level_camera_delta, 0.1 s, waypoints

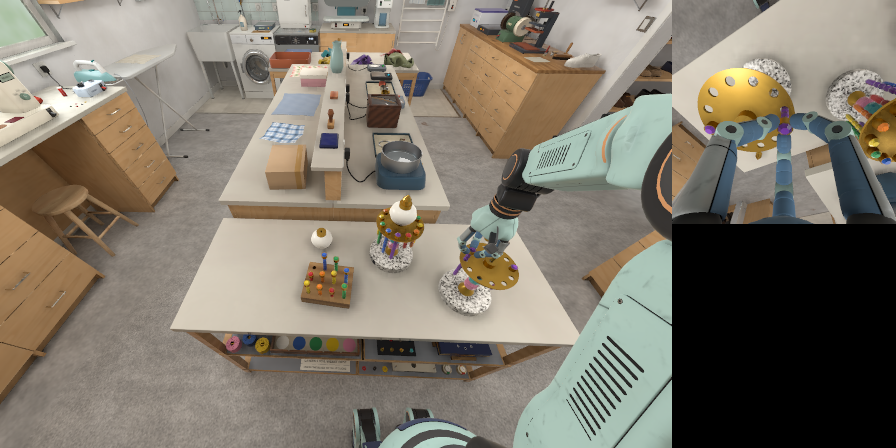R 366 513 364, 1 100 1, -51 0 86, 15, tips 0 -14 146, 14 8 146, -13 8 146. Base. Camera 742, 0 75 66, 100 0 0

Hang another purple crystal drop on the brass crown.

R500526500499500501486t500503499i497498499m503498498 B500501500
